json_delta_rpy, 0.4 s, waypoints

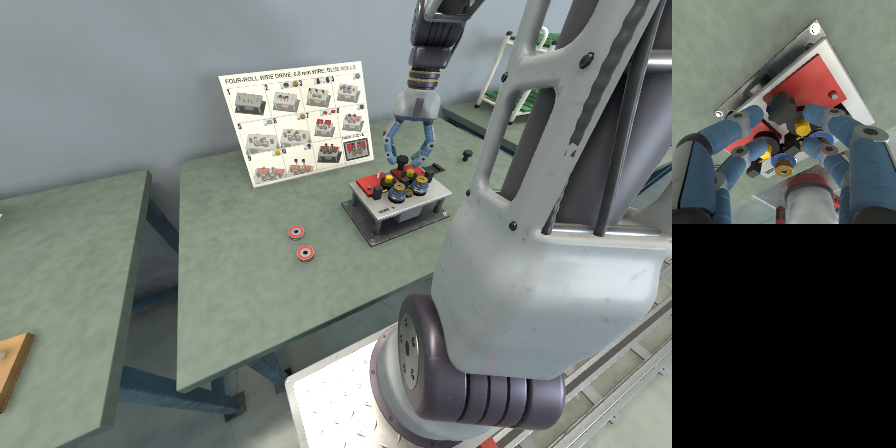R 700 -199 142, -12 10 -99, -61 -79 0, 36, tips 19 -26 146, 18 26 147, -18 26 147, -18 -25 147. Base. Head -24 48. Camera 316 158 443, 61 -27 -74, -41 -91 0

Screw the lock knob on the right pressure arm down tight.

{"arm": {"position": {"x": -1.6, "y": -15.0, "z": 0.0}, "rotation": {"roll": -0.1, "pitch": 0.7, "yaw": 57.4}, "thumb": {"thumb_x": 0.0, "thumb_y": -0.3, "thumb_z": 0.0}, "index": {"index_x": 0.0, "index_y": 0.4, "index_z": -0.1}, "middle": {"middle_x": 0.0, "middle_y": -0.1, "middle_z": 0.0}, "ring": {"ring_x": 0.0, "ring_y": -0.3, "ring_z": 0.1}}, "head": {"pan": -0.1, "tilt": 0.0}}
